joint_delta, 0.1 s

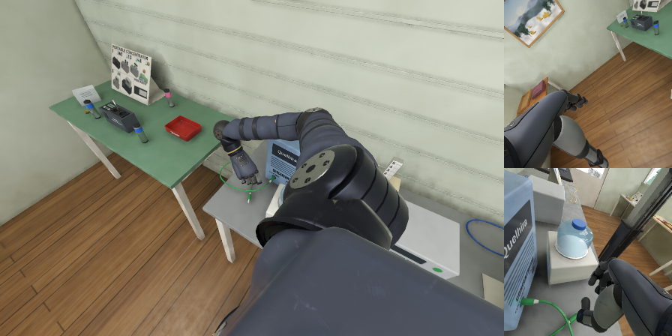R joints 36 63 -57 77 86 -107 -134, 337 -478 156, -15 -22 -97, -86 51 2, 13, tips 18 27 106, 17 66 107, 6 43 74, -10 40 66, -22 39 59. L joints 72 52 -36 134 70 -114 62, 430 218 522, 0 0 -100, -100 0 0, 96, tips 15 12 123, 21 -106 124, 4 -106 125, -13 -107 122, -28 -104 102. Torso joints 882. Base. Head -58 50. Camera 91 -65 789, 34 -55 -77, -85 -53 0

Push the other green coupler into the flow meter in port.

R481492522488538534567501t500500500i500500500m500500500r500500500l500500500 L501500500500500500500500 E501500
